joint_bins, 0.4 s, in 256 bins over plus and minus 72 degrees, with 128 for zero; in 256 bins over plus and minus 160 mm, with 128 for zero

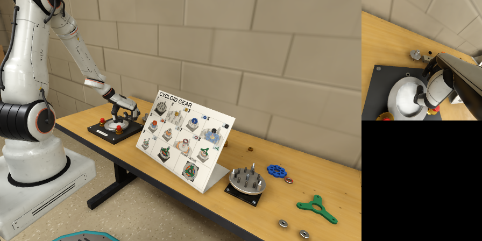R joints -21 19 126 -79 39 111, 572 91 44, 2 3 -100, 77 -64 0, 18, tips 24 38 154, 24 94 157, 9 62 105, -14 58 93, -31 56 83. Torso joints 507. Base. Camera -213 -624 565, 81 39 -43, 46 -89 5

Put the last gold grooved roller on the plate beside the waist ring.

128 117 127 142 135 106 33 128 128 128 128 128 128 128 128 128 128 128 128 128 128 128 128 128 128 128
